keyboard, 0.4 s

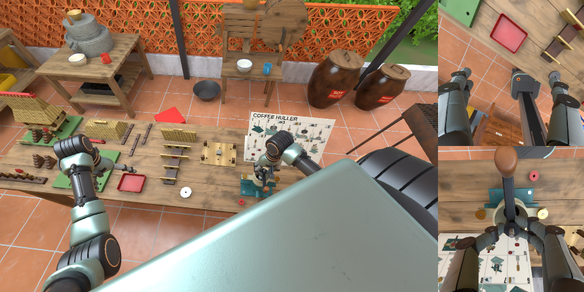R 205 721 321, 0 100 0, -100 0 7, 15, tips 0 -17 144, 12 14 144, -12 16 145. L -430 669 269, 0 100 0, 90 0 44, 126, tips 0 75 145, 12 -74 147, -12 -74 147. Base. Head -26 57. Camera 1680, 0 84 54, 100 0 0

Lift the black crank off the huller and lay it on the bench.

R> r9 x15 thumb 0 1 0 index 0 -1 0 middle 0 -1 0
